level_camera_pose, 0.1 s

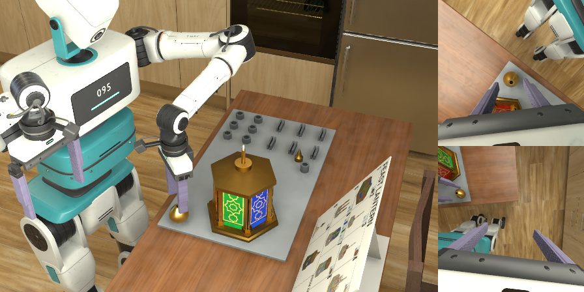R -360 830 917, 0 100 0, -57 0 -82, 128. L -119 1036 1123, -1 100 1, -40 -1 91, 68. Base. Camera 1997, -1 61 79, 100 1 0
R410707479500600500443500418128 L470759531499600501460499591068 B500500500

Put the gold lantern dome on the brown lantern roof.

L470760531
